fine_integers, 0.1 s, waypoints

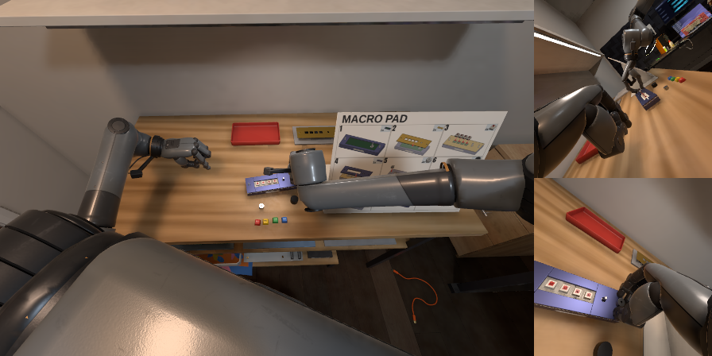R 499 88 41, 0 0 -100, 97 24 0, 17, tips 17 30 123, 25 64 124, 6 63 124, -13 40 63. L 420 359 66, 25 -47 -85, -40 75 -53, 0, tips 23 -44 81, 23 -47 124, 6 -44 75, -13 -41 67. Head 22 56. Camera 116 26 593, 52 21 -83, 37 -93 0
49928,8757,4113,-19279,-24740,-16,1701,1698,3036,12328,2511,6446,12405,560,6329,12442,-1319,4040,6340,41972,35875,6575,-7091,28084,-8045,0,2320,-4407,8060,2345,-4676,12366,560,-4401,7464,-1313,-4060,6692,3824,9780

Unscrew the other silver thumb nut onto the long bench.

49995,8929,4094,-22764,-21681,48,1776,1637,2964,12324,2480,6344,12512,560,6217,12440,-1335,4031,6521,41964,35960,6592,-7149,28166,-7873,0,2335,-4377,8060,2371,-4628,12350,560,-4364,7518,-1317,-4059,6685,3760,9774
